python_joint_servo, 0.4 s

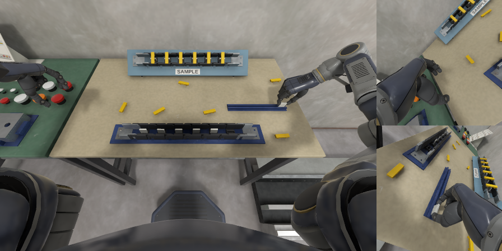R joints 52 82 -82 32 114 -100 -107, 524 -426 887, 0 0 -100, 0 100 0, 12, tips 15 27 124, 16 65 125, 6 43 71, -10 40 63, -21 39 57. L joints 90 81 -61 97 88 -83 -6, 433 436 1032, 0 0 -100, -98 17 0, 64, tips 15 -7 125, 24 -86 126, 6 -86 126, -10 -40 66, -21 -40 59. Torso joints 525. Base. Head 0 58. Camera 102 0 1372, 53 0 -85, 0 -100 0
right.servo_j([0.905, 1.437, -1.430, 0.562, 1.997, -1.745, -1.875])
right.gripper.move(0.012)
right.move_thumb(0.015, 0.027, 0.124)
right.move_index(0.016, 0.065, 0.125)
right.move_middle(0.006, 0.043, 0.071)
right.move_ring(-0.010, 0.040, 0.063)
right.move_little(-0.021, 0.039, 0.057)
left.servo_j([1.569, 1.415, -1.063, 1.696, 1.532, -1.446, -0.103])
left.gripper.move(0.064)
left.move_thumb(0.015, -0.007, 0.125)
left.move_index(0.024, -0.086, 0.126)
left.move_middle(0.006, -0.086, 0.126)
left.move_ring(-0.010, -0.040, 0.066)
left.move_little(-0.021, -0.040, 0.059)
torso.move(0.525)
base.move(0.000, 0.000, 0.000)
head.move(0.002, 1.013)

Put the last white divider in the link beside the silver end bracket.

right.servo_j([0.988, 1.507, -1.429, 0.779, 2.060, -1.741, -1.714])
right.gripper.move(0.000)
right.move_thumb(0.016, 0.038, 0.122)
right.move_index(0.017, 0.055, 0.122)
right.move_middle(0.006, 0.044, 0.067)
right.move_ring(-0.010, 0.040, 0.059)
right.move_little(-0.020, 0.039, 0.053)
left.servo_j([1.568, 1.420, -1.058, 1.694, 1.536, -1.450, -0.102])
left.move_thumb(0.015, -0.008, 0.125)
left.move_index(0.024, -0.087, 0.126)
left.move_middle(0.006, -0.087, 0.126)
torso.move(0.523)
head.move(-0.001, 1.010)
